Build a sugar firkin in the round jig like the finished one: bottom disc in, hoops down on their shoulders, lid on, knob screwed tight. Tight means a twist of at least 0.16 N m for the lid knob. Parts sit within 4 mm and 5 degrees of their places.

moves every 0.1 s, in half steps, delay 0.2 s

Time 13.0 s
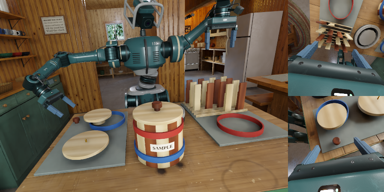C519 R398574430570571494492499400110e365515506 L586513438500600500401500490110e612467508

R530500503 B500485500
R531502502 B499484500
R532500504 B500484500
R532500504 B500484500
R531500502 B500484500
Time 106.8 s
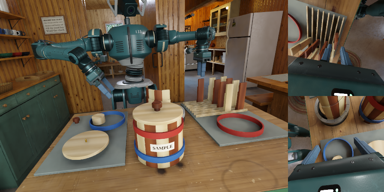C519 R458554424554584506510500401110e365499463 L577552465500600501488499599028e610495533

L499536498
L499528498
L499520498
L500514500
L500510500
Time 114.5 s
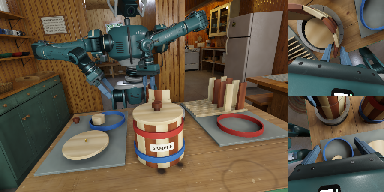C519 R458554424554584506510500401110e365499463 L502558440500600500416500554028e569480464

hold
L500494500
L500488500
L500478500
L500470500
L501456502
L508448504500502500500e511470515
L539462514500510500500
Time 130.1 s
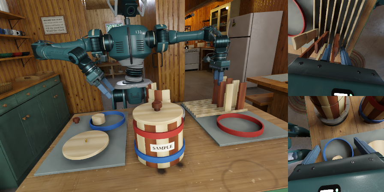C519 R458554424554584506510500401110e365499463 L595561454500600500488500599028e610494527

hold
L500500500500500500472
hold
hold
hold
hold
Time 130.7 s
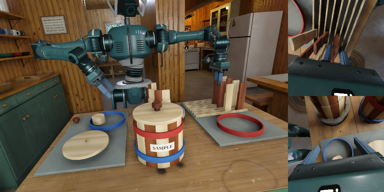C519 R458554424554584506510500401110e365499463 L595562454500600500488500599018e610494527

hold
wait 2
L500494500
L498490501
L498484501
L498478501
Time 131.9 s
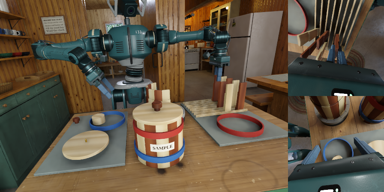C519 R458554424554584506510500401110e365499463 L595555455500600500488500599008e610494528

L423486489e496480464
L413502489
L411502493
L412502497501502502500e490480453
L411500500
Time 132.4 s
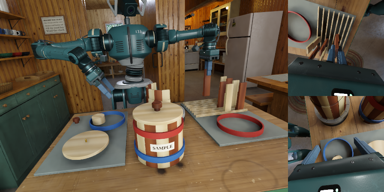C519 R458554424554584506510500401110e365499463 L578547453501600500488500599008e610490521

L410500506
L411502513
L413502516e481478450
L413502516
L412502512
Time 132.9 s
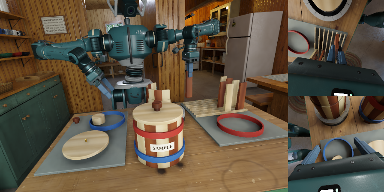C519 R458554424554584506510500401110e365499463 L552547454500600500489500599008e605484505

L410502506
L413500489500502500500e451476422
L421500473
L437502471
L453504480
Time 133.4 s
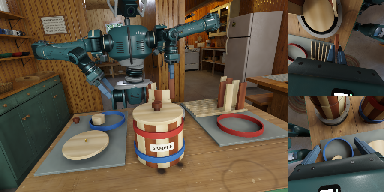C519 R458554424554584506510500401110e365499463 L531548455501600500489500599008e596479489

L464504484
L467506489
L474512492
L485514496
L494514499
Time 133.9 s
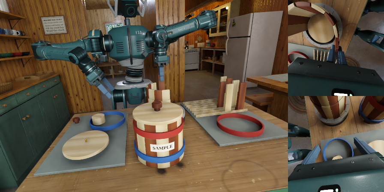C519 R458554424554584506510500401110e365499463 L517549450501600500490500599008e585478476

L498512501e498498497
L500506500
hold
hold
hold
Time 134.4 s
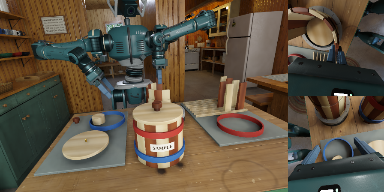C519 R458554424554584506510500401110e365499463 L516552449500600500490500599008e584478475

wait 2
L500500497498500501500
hold
L500500497
L499504498
L499506498
L500506500
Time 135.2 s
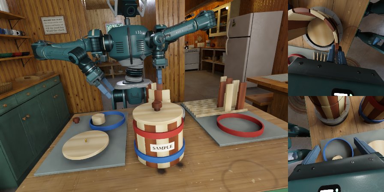C519 R458554424554584506510500401110e365499463 L516552449500600500490500599008e584479475

L501508502
L501510502
L500512500
L499514498
L497514500
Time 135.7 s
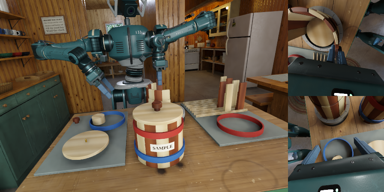C519 R458554424554584506510500401110e365499463 L516554449500600500490500599008e584479474

L498512501
L498510501
L500506500
L500504500
hold
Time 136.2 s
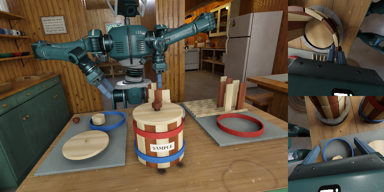C519 R458554424554584506510500401110e365499463 L515557449500600500490500599008e584481473

hold
L500500500
hold
hold
L500500500500500500520
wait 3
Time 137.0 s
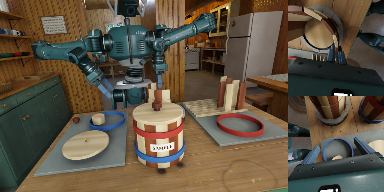C519 R458554424554584506510500401110e365499463 L515558449500600500490500599009e583482473

hold
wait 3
L500494500
L499488498
L499478498
L500470500
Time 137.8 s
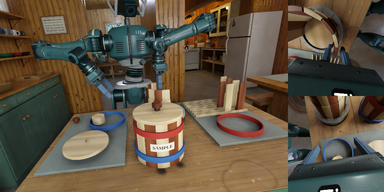C519 R458554424554584506510500401110e365499463 L515557449500600500490500599028e584481474

L501454502
L510446503
L541458510e534480540
L576478517
L595494523
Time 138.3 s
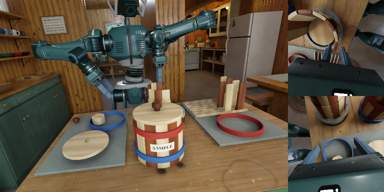C519 R458554424554584506510500401110e365499463 L517546449500600499490501599028e587476479

L600502522
L601502521
L601502521
L603502520
L602502518
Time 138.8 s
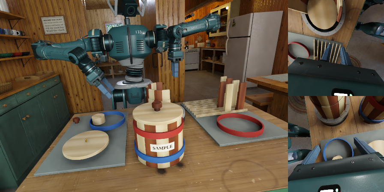C519 R458554424554584506510500401110e365499463 L540545454499600499490500599028e601481497

L601500521
L601500524
L601500524
L600500522502498499500
L598502520
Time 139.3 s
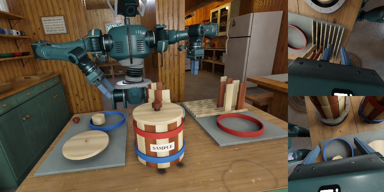C519 R458554424554584506510500401110e365499463 L567545460499600499490501599028e610490523

L600502519e498530556
L601502521
L598504520
L591514521499500498500
L578526520e494518526
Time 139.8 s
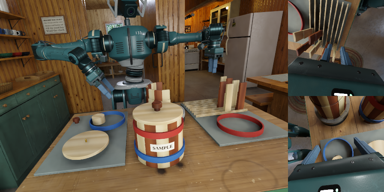C519 R458554424554584506510500401110e365500463 L597546466499600500489500599028e609499541

Re500492500 L548540512
L517550503e499506506
Re500494500 L502548499
L500542500e499508498
L499528498
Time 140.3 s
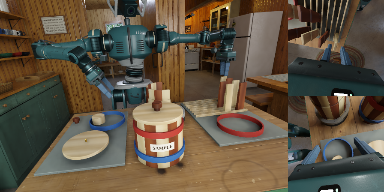C519 R458553424554584505510500401110e365499463 L610554469500600499489501599028e609500545

L500522500
L500514500
L500510500
hold
L500502500
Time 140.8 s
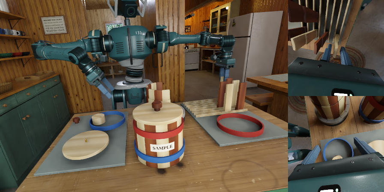C519 R458554424554584506510500401110e365499463 L610562469500600500489500599028e609501545

L500500500500498500472
L500500500
L500500500500500500500
hold
hold
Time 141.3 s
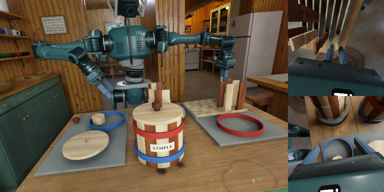C519 R458554424554584506510500401110e365499463 L610562469500600500488500599010e609501545

hold
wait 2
L500496500
L500490500
L500482500
L498478501
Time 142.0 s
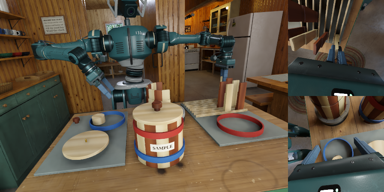C519 R458554424554584506510500401110e365499463 L610562469500600500488500599008e609501545

L498470501
L497462500
L483448497500502500500
L465440496500506500500
L441458493500510500500
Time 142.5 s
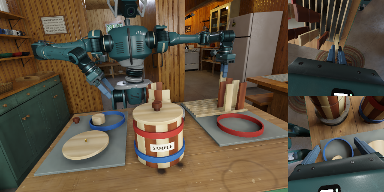C519 R458554424554584506510500401110e365499463 L609552469500600499489501599008e609501545

L423484492500512500500
L415500488501514502500
L414502483501514502500
L415502478500514500500
L415500475500514500500
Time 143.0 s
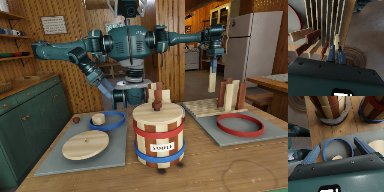C519 R458554424554584506510500401110e365499463 L589547466500600500500500600008e610498539

L417500471501514502500e500468436
L419502470501514502500
L416502469500514500500e493462426
L416500472500514500500
L417496471498514501500
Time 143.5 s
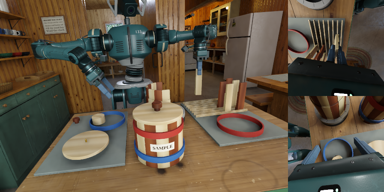C519 R458554424554584506510500401110e365498463 L569547460500600500512500599008e610492525

L416500472498514501500e474468420
L417498471500514500500
L420496471500514500500
L417498471501514502500
L421500473501514502500
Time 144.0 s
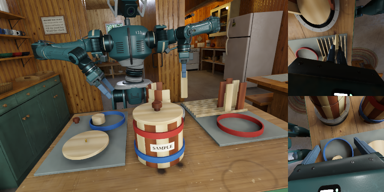C519 R458554424554584506510500401110e365499463 L547547452501600500525500597008e604483503

L434500481500510500500e461482442
L451502491498506501500
L461504501
L465508506
L472514505
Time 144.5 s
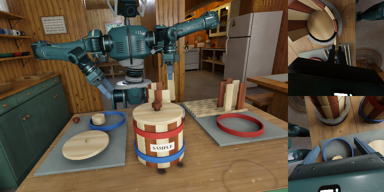C519 R458554424554584506510500401110e365499463 L529547447500600500534499594008e593478486

L482518503
L494516502
L498512501
hold
hold
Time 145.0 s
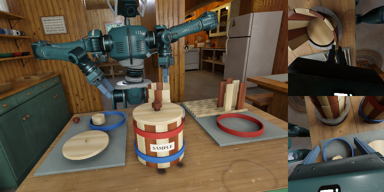C519 R458554424554584506510500401110e365499463 L524551448500600500534500594008e590479481

L500500500
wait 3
L499500498
L499502498500502500500
L498502497
L498504497
L498504497
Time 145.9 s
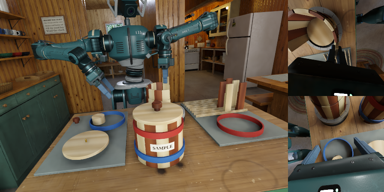C519 R458554424554584506510500401110e365499463 L524552448500600500534500594008e590480481

L499506498
L497506500
L498508501
L498510501
L500512500
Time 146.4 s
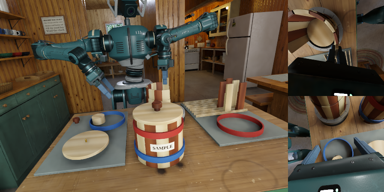C519 R458554424554584506510500401110e365499463 L523553447500600500534500594008e589480480

L500512500
L498512501
L497512502
L498510501
L500508500e494496495
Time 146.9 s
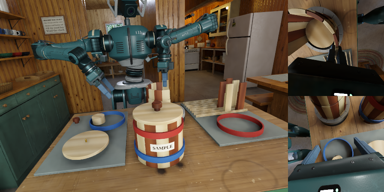C519 R458554424554584506510500401110e365499463 L523556448500600500534500594008e589482479

L500506497
L500504497
L500504500
hold
hold
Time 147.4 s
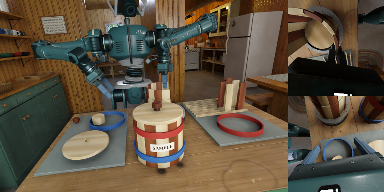C519 R458554424554584506510500401110e365499463 L523558447500600500534500594008e588482478

hold
L500500500500500500520
hold
hold
hold
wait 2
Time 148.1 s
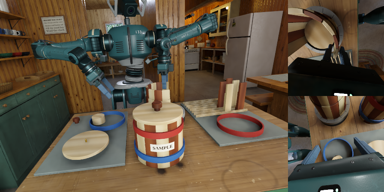C519 R458554424554584506510500401110e365499463 L523558447500600500534500594028e588482478

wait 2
L500494500
L500488500
L500478500
L499472498
L500460500
L507452500
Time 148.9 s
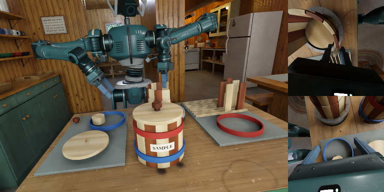C519 R458554424554584506510500401110e365499463 L523555447500600500534500594028e589480479

L535460504502496499500
L567474508500490500500
L591490511500486500500
L597500511500486500500e549514578
L596504510500486500500
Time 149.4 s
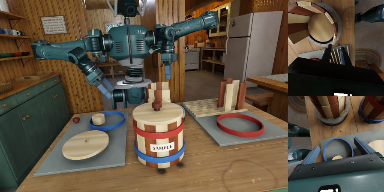C519 R458554424554584506510500401110e365499463 L533545448500600500530500595028e597479490

L593502509499486498500
L593502509500486497500
L596504510502484499500
L597502509500484500500
L597502509500486500500
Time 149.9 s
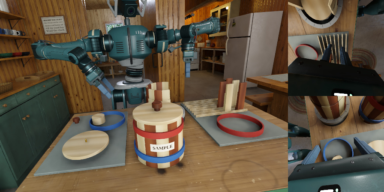C519 R458554424554584506510500401110e365499463 L556546451500600500518500598028e606484507

L596502507499486498500
L596502507499486498500
L596502507500486500500
L597500509502484499500
L595500508502484499500
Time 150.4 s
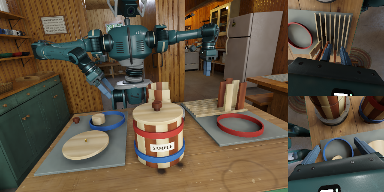C519 R458554424554584506510500401110e365499463 L582547453500600500505500600028e610491523

L592502508499486498500
L583516506499488498500
L570530504500490500500
L541540502
L514544502
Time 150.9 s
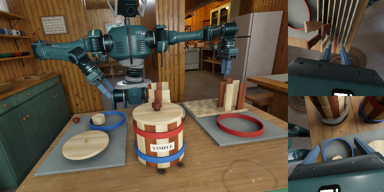C519 R458554424554584506510500401110e365499463 L606548455500600500491500600028e610494531

L501542502
L498538501499500498500
L500528500
L500520500
L502512499
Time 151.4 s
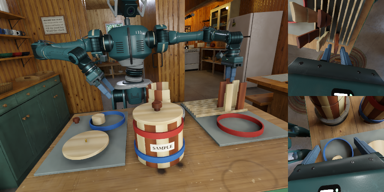C519 R458554424554584506510500401110e365499463 L612559456500600500489500599028e610495531

L500508500
hold
hold
L500500500500500500472
hold
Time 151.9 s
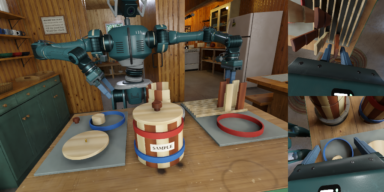C519 R458554424554584506510500401110e365499463 L612562456500600500489500599028e610496530

hold
hold
hold
hold
hold
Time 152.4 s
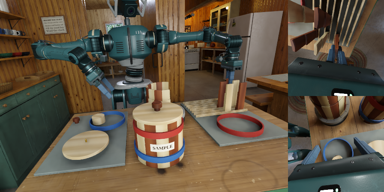C519 R458554424554584506510500401110e365499463 L612562456500600500489500599008e610496530

hold
L500494500
L500488500
L500482500
L500476500
L500468500
L497460500
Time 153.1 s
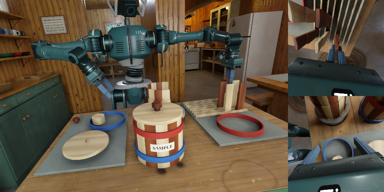C519 R458554424554584506510500401110e365499463 L612559456500600500489500599008e610495531

L482448498500506500500
L459444498500514500500
L435464495500522500500
L420488491500528500500
L412502487501530502500
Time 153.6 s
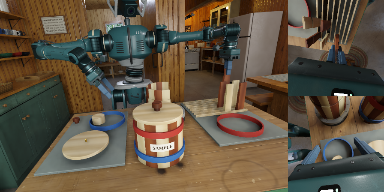C519 R458554424554584506510500401110e365499463 L604547455500600499499501600008e610494531

L408502482501532502500
L409500479500532500500
L412500477500530500500e494480447
L412500474500530500500
L411502476500530500500
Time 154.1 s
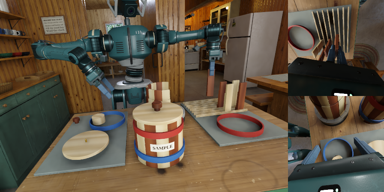C519 R458554424554584506510500401110e365499463 L582547451501600500524500597008e610493523

L412500477500530500500e483484436
L412498477501530502500
L412498477500530500500
L412500477498530501500e470482431
L413500479498530501500
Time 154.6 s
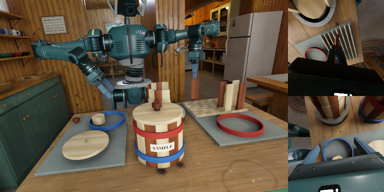C519 R458554424554584506510500401110e365498463 L556547444501600500553499585008e604487502

L417498481500528500500
L432498488500522500500
L449500495500516500500
L462504505e483492480
L469508515501504502500
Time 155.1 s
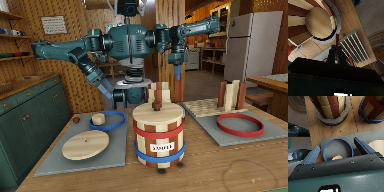C519 R458554424554584506510500401110e365498463 L537547440501600500570499571008e596484486

L479512515
L487516509
L494518505
L497514502
hold
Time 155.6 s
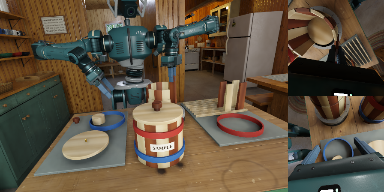C519 R458554424554584506510500401110e365499463 L531550443501600500572499570008e594484484

L502502499
L502500499
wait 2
L497500500
hold
L497502500498500501500
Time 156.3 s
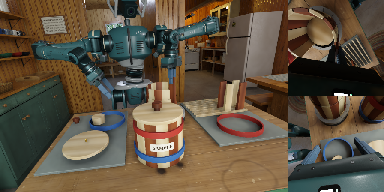C519 R458554424554584506510500401110e365499463 L531551443501600500572499570008e594485484

L497502500
L496504498
L496504498
L497506500499498498500
L498508501
